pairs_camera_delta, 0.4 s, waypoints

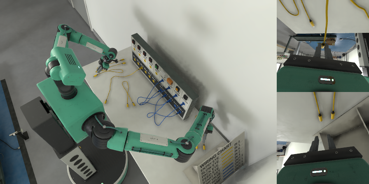R 414 326 1261, -9 96 27, 99 11 -7, 30. L -331 -178 1568, -62 57 54, 25 80 -55, 13. Base. Camera 2127, 0 -57 -82

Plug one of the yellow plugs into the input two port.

R: position x=+0 y=+0 z=+0 rotation rx=+0.1 ry=+0.0 rz=+0.0 | L: position x=+15 y=-17 z=-54 rotation rx=-0.1 ry=+14.5 rz=+20.9 grip=-13 | base forward=+0 left=+0 turn_left=+0.0
